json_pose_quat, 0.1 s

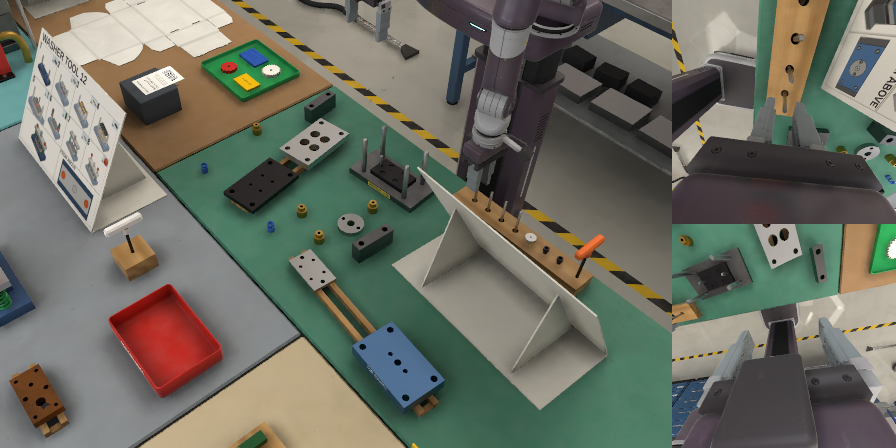R 334 -101 1152, 0 0 -100, 0 -100 0, 94. L 320 280 939, 0 0 -100, 100 1 0, 27. Base. Camera 1239 919 1974, -42 -53 -74, -78 62 0
{"right": {"position": [0.334, -0.101, 1.152], "rotation": [0.000, 1.000, 0.000, -0.001], "gripper": 0.094}, "left": {"position": [0.320, 0.280, 0.939], "rotation": [0.001, -0.703, -0.711, 0.002], "gripper": 0.027}, "base": [0.000, 0.000, 0.000]}

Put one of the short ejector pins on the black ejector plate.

{"left": {"position": [0.319, 0.281, 0.931], "rotation": [-0.002, -0.703, -0.712, 0.001]}}
